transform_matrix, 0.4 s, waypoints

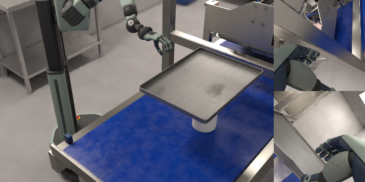R 519 -487 301, 45 -42 -79, 59 -53 61, 49, tips 13 9 105, 18 71 106, 3 71 105, -10 71 102. L 473 -6 512, 0 0 -100, -100 0 0, 81, tips 13 10 103, 18 -89 104, 3 -89 105, -11 -90 102. Camera 357 -1906 1096, 1 81 -58, 100 -4 -3
right matrix: 0.677 0.586 0.445 0.519 0.735 -0.530 -0.422 -0.487 -0.011 0.613 -0.790 0.301; gripper: 0.049; thumb: 0.013 0.009 0.105; index: 0.018 0.071 0.106; middle: 0.003 0.071 0.105; ring: -0.010 0.071 0.102
left matrix: 0.001 -1.000 -0.002 0.473 -1.000 -0.001 0.002 -0.006 -0.002 0.002 -1.000 0.512; gripper: 0.081; thumb: 0.013 0.010 0.103; index: 0.018 -0.089 0.104; middle: 0.003 -0.089 0.105; ring: -0.011 -0.090 0.102

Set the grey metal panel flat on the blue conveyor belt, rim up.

right matrix: 0.706 0.544 0.453 0.527 0.708 -0.541 -0.455 -0.489 -0.002 0.642 -0.767 0.298; gripper: 0.050; thumb: 0.013 0.008 0.105; index: 0.018 0.070 0.106
left matrix: 0.001 -1.000 -0.003 0.473 -1.000 -0.001 0.002 -0.006 -0.002 0.003 -1.000 0.512
